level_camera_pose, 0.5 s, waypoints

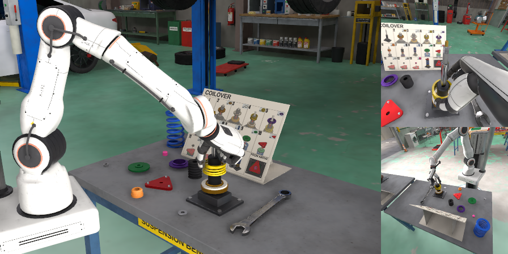R 69 524 1268, -21 86 46, 91 0 41, 45, tips 21 22 176, 21 111 178, 9 64 89, -15 61 80, -31 60 72. Camera 1391, -1 31 95, 100 2 0
R517631567479586546591500541045t500500500i500500500m500500500r500500500l500500500

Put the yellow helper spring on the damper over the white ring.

R517642567480587546591500541030t501515498i501485498l501500500
